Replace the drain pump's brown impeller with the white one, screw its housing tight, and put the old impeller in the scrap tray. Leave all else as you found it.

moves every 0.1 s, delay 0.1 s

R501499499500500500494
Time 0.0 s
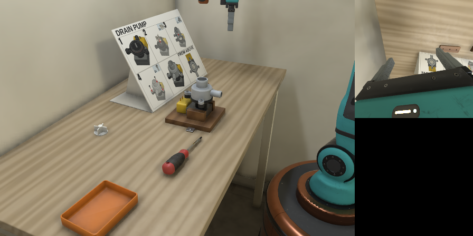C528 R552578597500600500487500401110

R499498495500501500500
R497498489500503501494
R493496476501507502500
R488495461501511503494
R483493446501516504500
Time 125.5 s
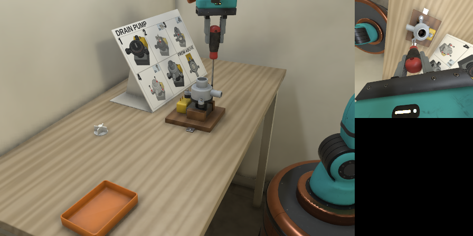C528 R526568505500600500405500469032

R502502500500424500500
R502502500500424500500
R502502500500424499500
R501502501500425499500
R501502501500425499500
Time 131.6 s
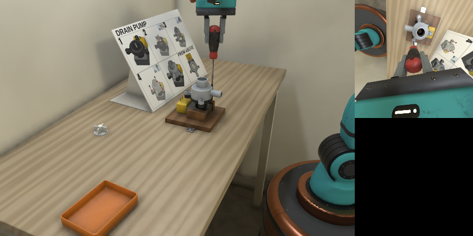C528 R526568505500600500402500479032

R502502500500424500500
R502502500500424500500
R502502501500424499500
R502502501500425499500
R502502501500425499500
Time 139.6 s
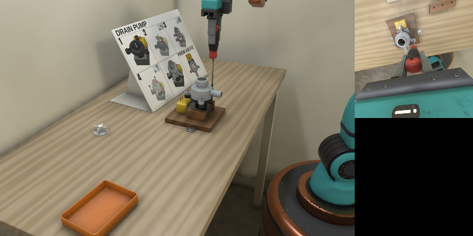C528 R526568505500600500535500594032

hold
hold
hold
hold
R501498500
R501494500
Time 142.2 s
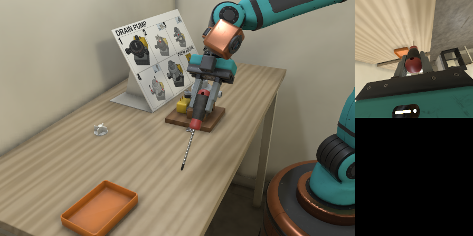C528 R511593434468575443587499450032

hold
hold
hold
hold
hold
R501502502500500501504
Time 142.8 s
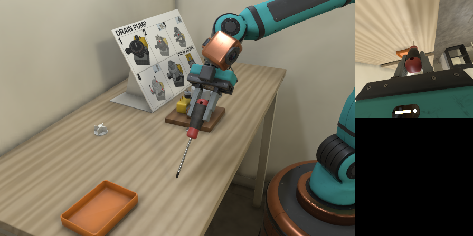C528 R511596434466575443585499448032

R502506503
R504514505
R506520508501500499500
R508526512503500498500
R510528516506500496500
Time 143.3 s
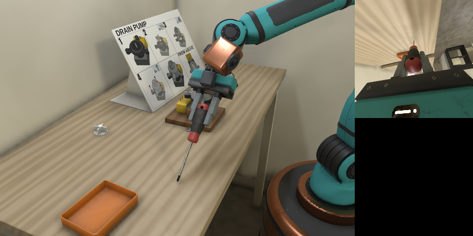C528 R512602436466575443585500448032

R512532519509500495500
R512533520511501493500
R512535519512501493500
R510535517512500493500
R509534514512500493500
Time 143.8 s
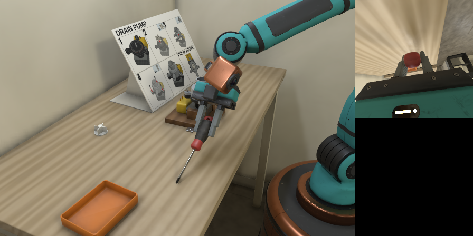C528 R516615443471583453585500447032

R508533512511500493500
R507529509509500494500
R505524507507500496500
R504517505505500497500
R503512503504500498518
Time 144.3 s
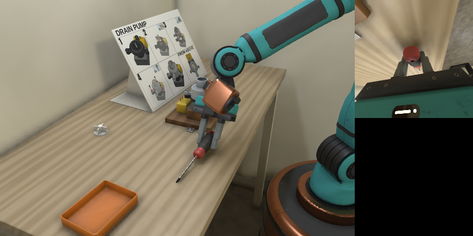C528 R518626447477590462585500448032

hold
R502503501
hold
hold
hold
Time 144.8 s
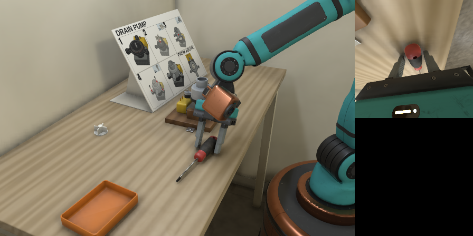C528 R519628447478591464585500448050

R502494502
R503488505500500500503
R506477509500501500500
R507466514500503500509
R508452520502510499500
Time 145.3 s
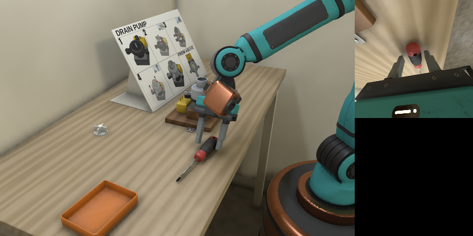C528 R520623449478591465585500447062

R506442526504518497512
R503435533507531493500
R499432539508542490514
R497434547509552487500
R495439556509557485500
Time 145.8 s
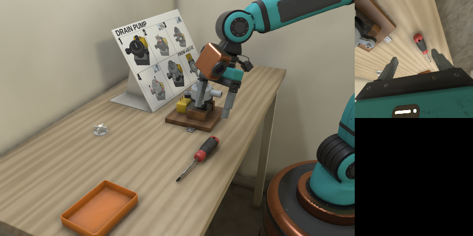C528 R521599462476595481556498417088

R494453565507560483500
R494468570505561482500
R494487569503557483500
R496501562501551485500
R497510548500539488500
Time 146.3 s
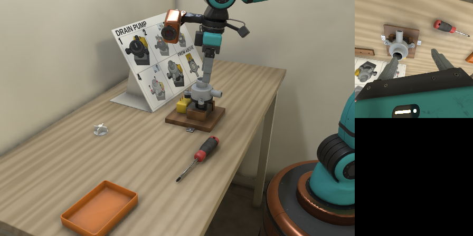C528 R518587487493600500481498402088

R498512534500528492500
R499509519500516495500
hold
hold
R501500501
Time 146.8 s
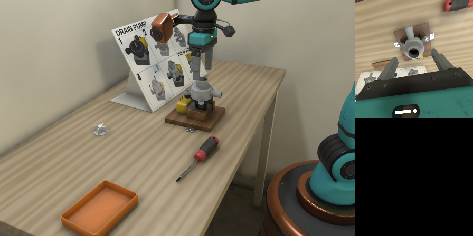C528 R517591496500600500457500410088

hold
hold
R501504500
R501509500
R500518500
R500526499
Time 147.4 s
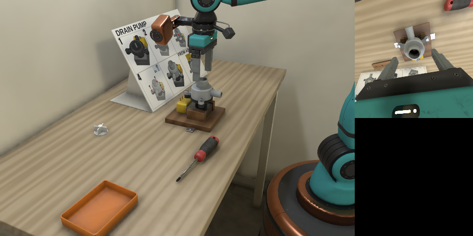C528 R517593496500600500457500410088

R501529499
R502528499
R502521500
R501513500
R501507500
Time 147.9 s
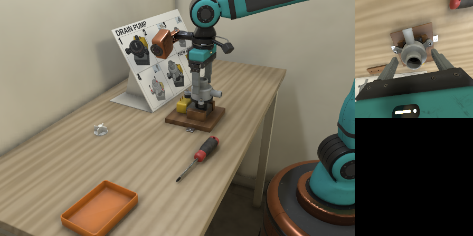C528 R517603496500600500457500410088

hold
R501500500
R501499500500500500460
R500499500500500500460
R501499500500500500460
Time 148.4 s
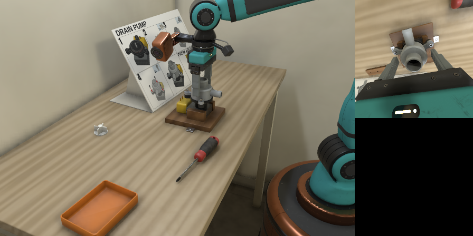C528 R517604496500600500457500410066

R501499500500500500460
R501498500500500500490
R501497500500500500490
R501496500500500500490
R501494500
R501493500
hold
